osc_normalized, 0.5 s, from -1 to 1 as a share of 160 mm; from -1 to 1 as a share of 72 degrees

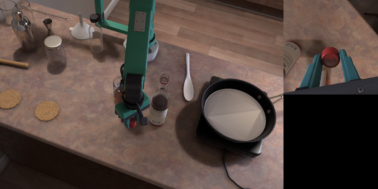R 493 140 1078, 1 0 -100, 84 -55 0, 32. Camera 982 306 1969, -56 -16 -81, -35 94 6

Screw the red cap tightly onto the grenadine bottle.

[-0.311, 0.161, 0.694, 0.003, 0.002, 0.742, 0.99]
